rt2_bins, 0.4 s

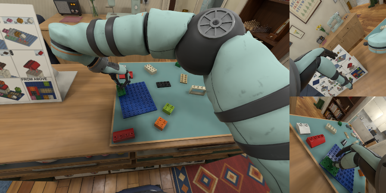R 561 26 49, 0 0 -100, 18 -98 0, 6, tips 13 37 104, 17 69 105, 3 42 105. L 504 278 332, 0 0 -100, -100 0 0, 81, tips 13 10 103, 18 -89 104, 3 -90 105. Base. Head -9 32. Camera 252 -11 345, 62 -13 -77, -14 -99 5

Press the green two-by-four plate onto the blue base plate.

0 127 128 126 128 128 128 248 128 128 128 128 124 128 128 128 128 128 128 128 128 128 128 0 128 128 128 128 128 128 128 128 128 128 128 128 128 128
